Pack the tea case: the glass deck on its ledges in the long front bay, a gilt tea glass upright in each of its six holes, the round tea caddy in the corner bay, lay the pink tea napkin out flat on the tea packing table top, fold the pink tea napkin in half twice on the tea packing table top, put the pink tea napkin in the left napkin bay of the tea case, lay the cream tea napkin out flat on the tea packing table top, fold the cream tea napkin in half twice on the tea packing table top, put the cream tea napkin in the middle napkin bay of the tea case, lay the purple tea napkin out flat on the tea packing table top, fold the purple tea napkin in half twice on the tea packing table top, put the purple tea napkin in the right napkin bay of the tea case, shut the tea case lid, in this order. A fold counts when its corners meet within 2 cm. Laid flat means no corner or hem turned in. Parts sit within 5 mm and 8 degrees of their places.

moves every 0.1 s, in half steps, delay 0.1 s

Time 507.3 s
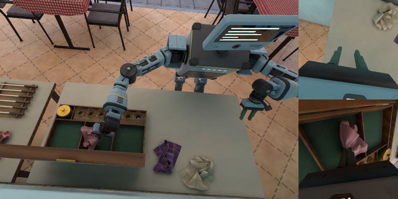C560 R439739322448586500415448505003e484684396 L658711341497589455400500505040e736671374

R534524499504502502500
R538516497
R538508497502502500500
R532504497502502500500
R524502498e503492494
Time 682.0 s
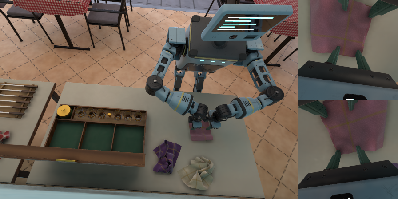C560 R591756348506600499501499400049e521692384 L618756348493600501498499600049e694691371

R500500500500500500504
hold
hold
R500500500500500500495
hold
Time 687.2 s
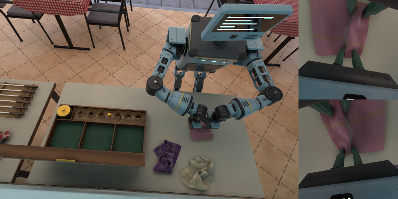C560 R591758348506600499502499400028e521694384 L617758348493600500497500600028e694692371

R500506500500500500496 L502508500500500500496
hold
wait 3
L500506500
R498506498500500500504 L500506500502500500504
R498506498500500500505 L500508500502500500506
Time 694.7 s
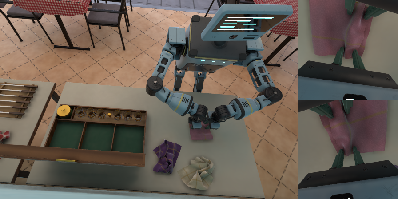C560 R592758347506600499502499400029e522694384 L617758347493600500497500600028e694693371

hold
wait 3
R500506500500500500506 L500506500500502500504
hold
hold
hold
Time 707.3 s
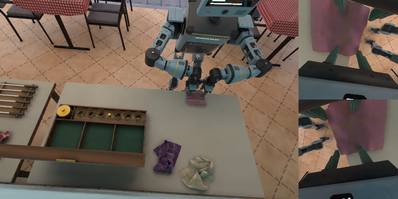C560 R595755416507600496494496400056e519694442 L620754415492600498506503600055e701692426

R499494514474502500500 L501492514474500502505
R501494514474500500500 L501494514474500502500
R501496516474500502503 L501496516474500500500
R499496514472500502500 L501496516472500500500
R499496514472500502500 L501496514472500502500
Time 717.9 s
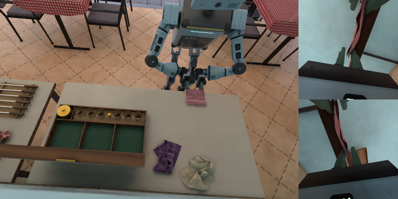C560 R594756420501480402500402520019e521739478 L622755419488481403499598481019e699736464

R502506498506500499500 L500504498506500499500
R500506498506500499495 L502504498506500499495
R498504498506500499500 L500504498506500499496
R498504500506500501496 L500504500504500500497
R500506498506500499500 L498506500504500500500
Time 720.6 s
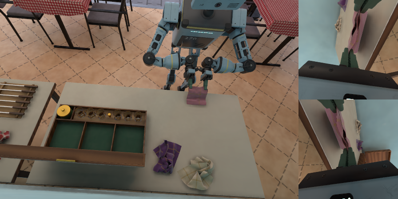C560 R594739412501536407497407464003e517724468 L621738411488537408501593537003e705719454

R499466486524500498500 L499468486524500498500
R499462486522500498500 L499466484522500498500
R499460486522500498500 L499462484522500498500
R499458486522500498500 L499460484520500498500
R499456484520500498500 L499458484520500498500
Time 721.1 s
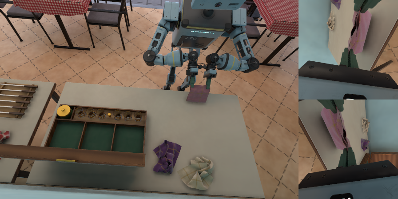C560 R593729409502556417496417444003e519716462 L621728406488557419503582557003e703711450

R499456484518500500500 L501458484520500500500
R498456482518500500500 L501456486518500500500
R499456484520500498500 L501456488518500498500
R499456486520500498500 L499454486520500498500
R499456484520500498500 L499454484520500498500
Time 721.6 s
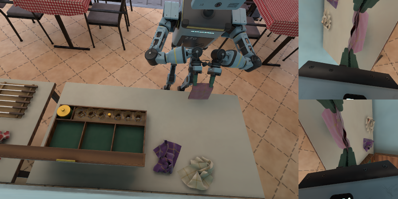C560 R593717404503570429495429430003e523707457 L621716402489571430504570571003e699702446

R499458484520500498500e517458483 L499456484520500498500e483460485
R499458486518500498500e511448483 L501458484518500498500
R499456486518500498500e509438485 L499456484518500498500
R499456486518500498500e507434487 L499458486518500498500e481452492
R499462486518500498500e507438491 L499462488518500498500e485446491
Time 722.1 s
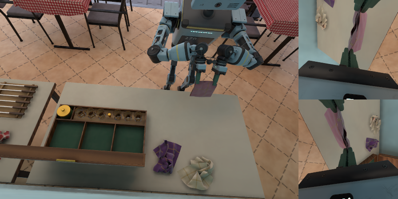C560 R593705400504582443495443418003e526692453 L620704398490583444505556583003e694690443

R499468488514500499500e505446494 L499468488514500501500e488456495
R499476492510500499500e504458498 L499476492510500501500e492468497
R501486494506500499500e502472500 L500486496506500499500e496476498
R502494496 L500492498
R500498500
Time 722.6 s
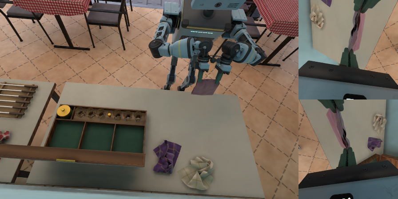C560 R593698398504587452494452412003e527682452 L620698396490588453505547588003e692682443

hold
hold
hold
hold
hold
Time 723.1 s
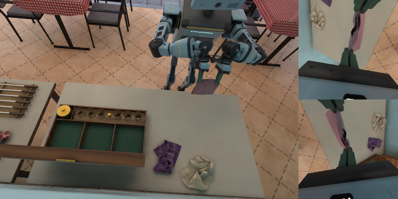C560 R593698398504587452494452413003e527682452 L620697396490588453505547588003e692682443

hold
hold
hold
hold
hold
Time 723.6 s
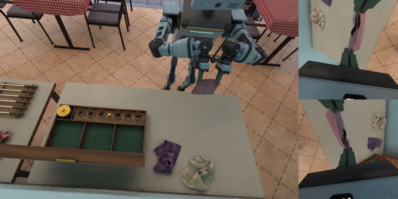C560 R593698398504587452494452413003e527682452 L620697396490588453505547588003e692682443

hold
hold
hold
hold
hold
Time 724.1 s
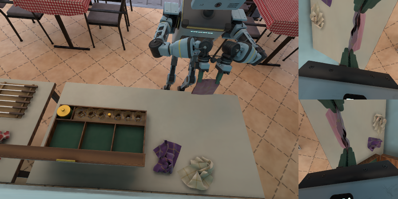C560 R593698398504587452494452413003e527682452 L620697396490588453505547588003e692682443

hold
hold
hold
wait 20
B502498500
B504494500
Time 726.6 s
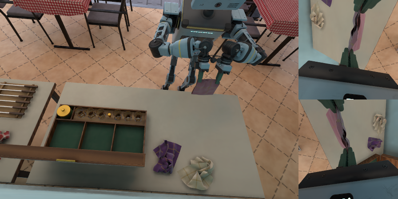C560 R593698398504587452494452413003e527682452 L620697396490588453505547588003e692682442

B507491500
B509488500
B510486500
B512484501
B514481501
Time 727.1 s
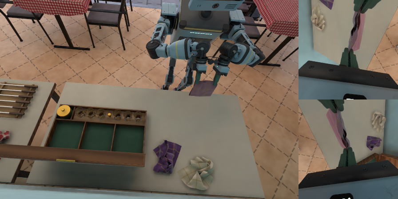C560 R588698394504587452494452413003e522682448 L615697392490588453505547588003e687682439

B516478500
B518476500
B519474500
B521472501
B522470501
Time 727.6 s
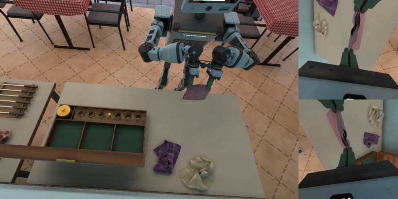C560 R573698385504587452495452413003e506682438 L601697383490588453505547588003e671682429

B524468500
B525466500
B526465501
B526464501
B527463500
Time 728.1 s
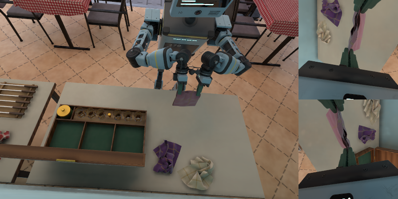C560 R555698372504587452495452413003e487682424 L582697370490588453504547588003e652682416

B528462500
B528462501
B529461501
R500500500 B529461501
B529461501
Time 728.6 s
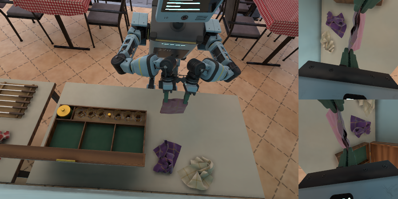C560 R535698359504587452495452413003e469682413 L563697357490588453504547588003e635682405

B529461501
B529461500
B528462500
B527463500
B526465501
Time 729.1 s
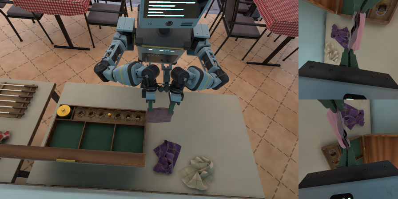C560 R511698343505587452495452413003e443682395 L538698341491588453504547588003e608682387

B526465501
B525467501
B523469500
B521471500
B520472500
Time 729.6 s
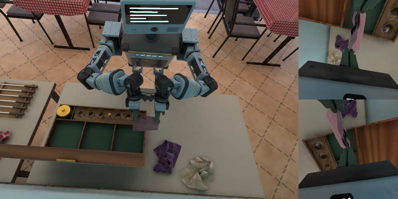C560 R492698330505587452495452412003e425682382 L520698328491588453504547588003e590682375

B519474501
B518476501
B516479500
B514482500
B511484500
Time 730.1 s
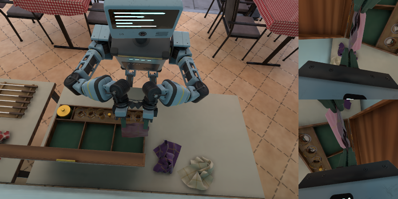C560 R480698321505587452495452412003e414682375 L507698319491588453504547588003e579682368

B509487500
B508490500
B506492500
B504495501
hold
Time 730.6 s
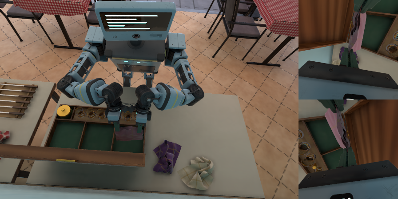C560 R473698317505587452495452412003e407682370 L501697315491588453504547588003e572682363

hold
hold
hold
hold
hold
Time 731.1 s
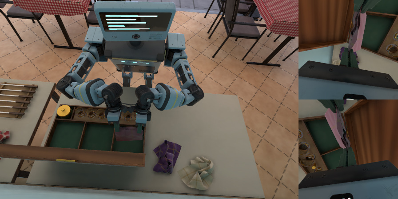C560 R473698317505587452496452413003e407682370 L500697315491588453504547588003e572682363

hold
hold
hold
hold
hold
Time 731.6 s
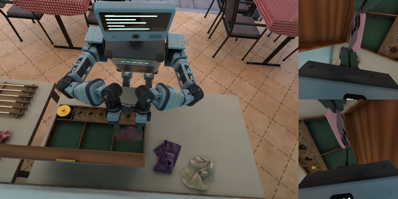C560 R473698317505587452496452413003e407682370 L500697315491588453504547588003e572682363

hold
hold
hold
hold
hold
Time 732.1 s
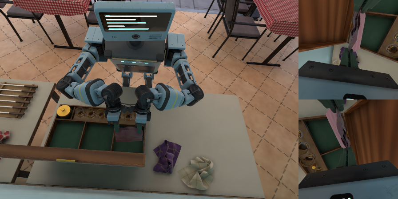C560 R473698317505587452496452413003e407682370 L500697315491588453504547588003e572682363

hold
hold
hold
R500502498 L500504498
R500506496 L497506494
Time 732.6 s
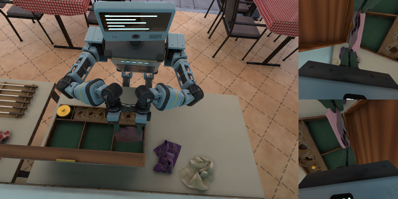C560 R473698317505587452496452413003e407682370 L500697315491588453504547588003e572682363

R497514490 L495512490
R495520486 L495518486502500500500
R492524481502500500500 L494524480
R492526479 L492526479
R492528479502502500500 L494528478502502500500
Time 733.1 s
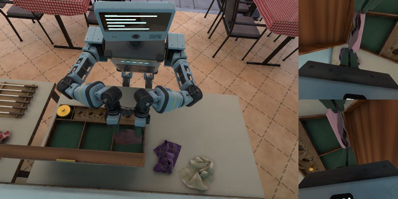C560 R472703313505588452495453412003e406685370 L499702311491588454504546588003e570685362

R492528479 L494526478
R494528478 L494526478
R494526478 L492528481
R496526482502500500500 L495528484502500500500
R497528488 L497530488
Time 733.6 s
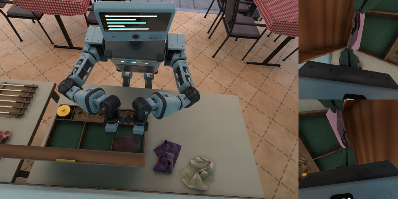C560 R470710307505588453495453412003e407688370 L497709306490589455505546589003e568687362

R499532490502500500500 L499532490502500500500
R499534492502500500500 L499536492504500500500
R500536496502500500500 L499534492
R500536498504500500500 L499534494502500500500
R500532504504500500500 L500532502504500500500
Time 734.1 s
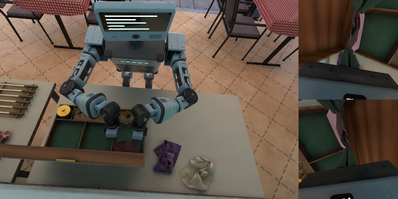C560 R470718305505589455495455411003e407692370 L497718303491590457505543590003e567692362

R501530510506500499500 L501530510506500499500
R499530516506500499500 L502528518506500499500
R500528520506500499500 L502528522508500499500
R502528522508500499500 L502526524508500499500
R502528524508500499500 L502526524506500499500
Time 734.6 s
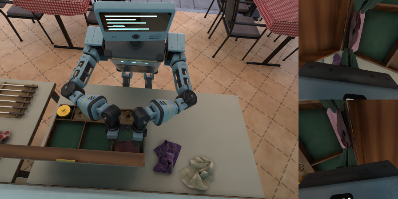C560 R470728309505592460495461408003e406698371 L497727306491592463505538593003e568697363

R502526524506500499500 L502528524506500499500
R502526524506500499500 L500526522508500499500
R502526524508500499500e494508503 L500528522508500499500e506508503
R502526524508500499500 L500526522508500501500
R502528522508500499500 L502526524508500501500
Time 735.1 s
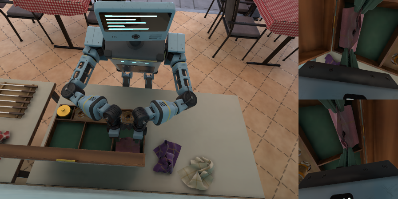C560 R470734315505594466494466406003e405701372 L497734312491594468505532595003e569700364

R500528522508500499500 L502528526508500499500
R500526524508500499500 L502528524508500499500
R500526526508500499500 L500526522508500499500
R502524522506500501500 L500522520506500499500
R502520518506500501500 L500520518506500499500
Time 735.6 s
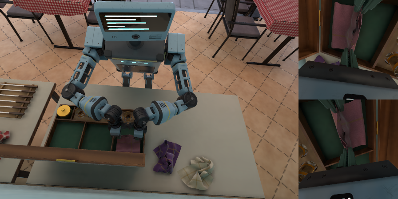C560 R471743322506596474494474404003e403706374 L498742319491597476505525597003e571705365

R501514512504500500500 L501514512
R501508508 L501508508502500500500
R500504504502500500500
hold
hold
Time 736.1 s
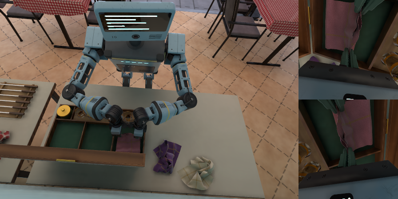C560 R471745324505597476494476403003e403707374 L498744322491597478505522597003e571706366

hold
L500500500
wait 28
L500500502
R500502502 L502502504
R501504506 L503504506
R501504508 L501506508502500500500
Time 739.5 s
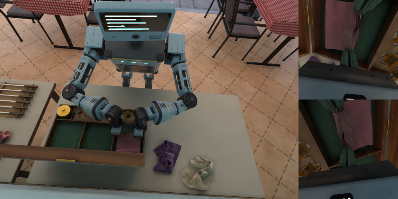C560 R471745325506597476494477403003e403707374 L498745322491597478505522597003e572706366

R501504508 L501506510
R501506506 L501506512
R501506508502500500500 L501506510
R501506508 L503506510
R499506508 L503506510502500500500
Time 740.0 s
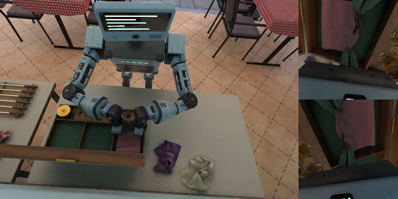C560 R471747327506597477494477403003e402708375 L498746325491597479505522597003e573708367

R499506510 L501506510
R501506510 L501504510
R501506508502500500500 L501504510
R501504508 L501506510502500500500
R499504508 L499506510
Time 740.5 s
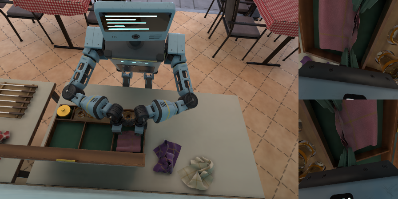C560 R471748329506597478494478403003e401709376 L499748328492598480505520598003e574709367

R499506508 L499504512
R501506508502500500500 L499504512
R503504508 L501506510502500500500
R503504510 L501504510
R501504510 L501504512
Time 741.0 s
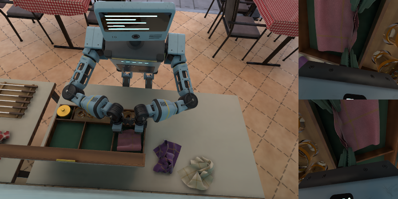C560 R471750331506598479494479402003e401710376 L499749331492598481505519598003e574710368

R501504508502500500500 L501504510
R501502506 L501504506502500500500
R500502502 L500502504
hold
hold
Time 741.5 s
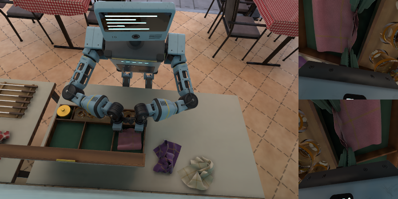C560 R471750333506598479494480402003e401711377 L499749333492598482505519598003e575711368

hold
R500498498 L500500496
R500494496 L499496494
R499488490498500500500 L499488488498500500500
R499484484496500500500 L499482484496500500500
R498478480496500500500 L498478480496500500500
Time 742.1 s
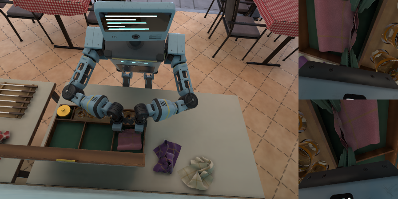C560 R471748331506597478494478403003e401710376 L498747330491598480505520598003e574710367

R498476480496500500500 L498478478496500500500
R498476478494500501500 L498476476494500501500
R498476478494500501500 L498474474494500501500
R498474478494500501500 L498474474494500501500
R498474480494500501500 L498476476494500501500
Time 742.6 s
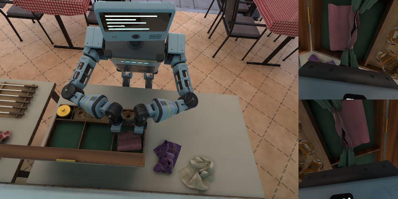C560 R471741325505596473494474404003e402706374 L498741324491597476505525597003e573706366

R498474480494500501500 L498476476494500501500
R498474478494500501500 L498474474492500501500
R498476478494500501500 L498474474492500501500
R500476480494500501500 L498474474494500501500
R498476480494500501500 L498474474494500501500
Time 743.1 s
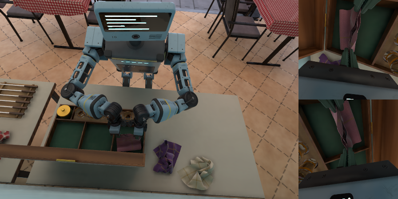C560 R470734319505595468495468405003e403702373 L497734317491595470505531595003e571701364

R498476480494500501500e500480496 L500476476494500501500
R498476480494500501500 L498476474492500499500
R498476480494500501500 L498476472492500499500
R498476478494500501500 L496478474494500501500
R500476474492500501500 L498478472494500501500
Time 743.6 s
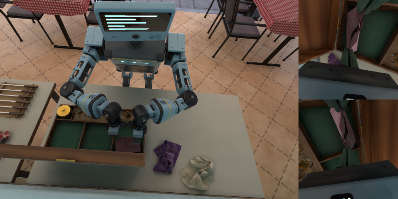C560 R470728314505593463495463407003e404697372 L497727310491593464505536593003e568697363

R500478474 L497480470494500501500
R498480474496500498500 L497484470
R498480474494500499500 L497486470496500500500e492480497
R498480472494502501500 L495486468494500501500e490482497
R498482476496502500500 L497486470
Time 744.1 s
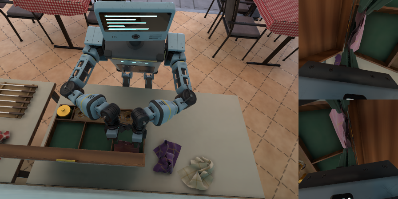C560 R470722306505591458494458409003e407694370 L496722301491591460505541591003e565693362

R496488480496500500500 L500490476498500500500
R499492486 L499492484496500500500
R499496492 L497496490
R502498496
hold
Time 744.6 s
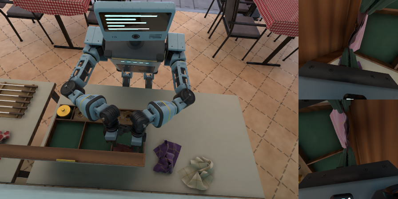C560 R469720303505590457494457410003e408693370 L496721297491590458505542590003e563691362

hold
hold
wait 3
R500502498 L500502498
R500504496 L502504496
R499508492 L499510492
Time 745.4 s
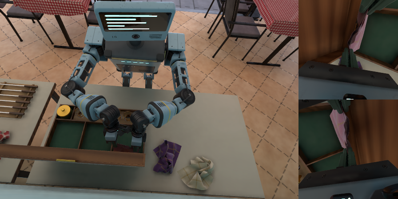C560 R469721302505590457494457410003e408693370 L496721297491590458505542590003e563692362

R499514490 L499514488
R499520494 L499520490
R500524498 L501524494
R500524504 L500526502
R501524508502500500500 L501526506502500500500
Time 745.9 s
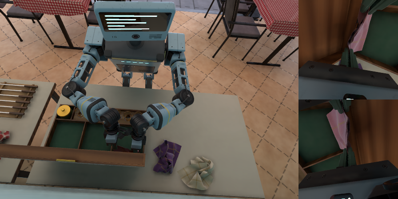C560 R469725301504590457494457410003e409695370 L496726295491590458505542591003e562694362

R501522512504500500500 L501522512504500500500
R501522516504500500500 L501520516504500500500
R501520516506500499500 L502520520504500500500
R499520516506500499500 L502520522506500499500
R502520518506500499500 L502520522506500499500
